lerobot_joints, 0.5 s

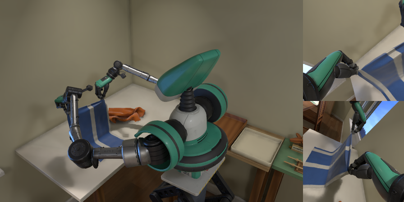R joints 85 18 -52 45 92 -76 -50, 663 -75 259, 5 15 -99, 34 93 16, 0, tips 14 42 125, 25 52 126, 5 47 126, -10 43 56, -22 42 51. L joints 81 37 -57 84 50 -72 32, 668 167 290, 18 -2 -98, -98 13 -18, 0, tips 15 -39 126, 24 -50 125, 8 -49 127, -10 -43 56, -22 -42 51. Torso joints 273. Base. Camera -424 848 1072, 52 -68 -51, -79 -61 0
{"right_j1.pos": 84.8, "right_j2.pos": 17.7, "right_j3.pos": -51.5, "right_j4.pos": 45.1, "right_j5.pos": 92.2, "right_j6.pos": -75.9, "right_j7.pos": -50.2, "right_grip.pos": 0, "right_thumb_x.pos": 14.1, "right_thumb_y.pos": 42.5, "right_thumb_z.pos": 125.4, "right_index_x.pos": 24.9, "right_index_y.pos": 52.5, "right_index_z.pos": 126.4, "right_middle_x.pos": 5.0, "right_middle_y.pos": 47.3, "right_middle_z.pos": 126.0, "right_ring_x.pos": -9.7, "right_ring_y.pos": 42.9, "right_ring_z.pos": 55.8, "right_little_x.pos": -21.8, "right_little_y.pos": 41.8, "right_little_z.pos": 50.9, "left_j1.pos": 81.0, "left_j2.pos": 37.0, "left_j3.pos": -57.2, "left_j4.pos": 83.9, "left_j5.pos": 49.9, "left_j6.pos": -71.6, "left_j7.pos": 32.2, "left_grip.pos": 0, "left_thumb_x.pos": 14.9, "left_thumb_y.pos": -38.6, "left_thumb_z.pos": 126.3, "left_index_x.pos": 24.3, "left_index_y.pos": -49.8, "left_index_z.pos": 125.5, "left_middle_x.pos": 8.3, "left_middle_y.pos": -49.5, "left_middle_z.pos": 126.7, "left_ring_x.pos": -9.7, "left_ring_y.pos": -43.3, "left_ring_z.pos": 55.7, "left_little_x.pos": -21.8, "left_little_y.pos": -41.9, "left_little_z.pos": 51.1, "t1.pos": 273.4, "forward.pos": 0.0, "left.pos": 0.0, "turn_left.pos": 0.0}

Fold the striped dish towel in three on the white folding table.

{"right_j1.pos": 83.4, "right_j2.pos": 19.7, "right_j3.pos": -51.4, "right_j4.pos": 49.5, "right_j5.pos": 92.0, "right_j6.pos": -75.8, "right_j7.pos": -48.1, "right_grip.pos": 0, "right_thumb_x.pos": 16.4, "right_thumb_y.pos": 64.0, "right_thumb_z.pos": 117.2, "right_index_x.pos": 20.4, "right_index_y.pos": 38.6, "right_index_z.pos": 120.8, "right_middle_x.pos": 5.0, "right_middle_y.pos": 37.9, "right_middle_z.pos": 120.7, "right_ring_x.pos": -9.8, "right_ring_y.pos": 42.5, "right_ring_z.pos": 55.8, "right_little_x.pos": -21.5, "right_little_y.pos": 41.8, "right_little_z.pos": 50.9, "left_j1.pos": 80.5, "left_j2.pos": 38.2, "left_j3.pos": -56.8, "left_j4.pos": 86.2, "left_j5.pos": 50.4, "left_j6.pos": -72.8, "left_j7.pos": 33.1, "left_grip.pos": 0, "left_thumb_x.pos": 17.4, "left_thumb_y.pos": -63.9, "left_thumb_z.pos": 117.0, "left_index_x.pos": 21.5, "left_index_y.pos": -40.9, "left_index_z.pos": 121.6, "left_middle_x.pos": 5.5, "left_middle_y.pos": -39.0, "left_middle_z.pos": 121.0, "left_ring_x.pos": -9.8, "left_ring_y.pos": -43.5, "left_ring_z.pos": 55.5, "left_little_x.pos": -21.3, "left_little_y.pos": -41.1, "left_little_z.pos": 51.3, "t1.pos": 273.4, "forward.pos": -0.2, "left.pos": 0.0, "turn_left.pos": 0.0}
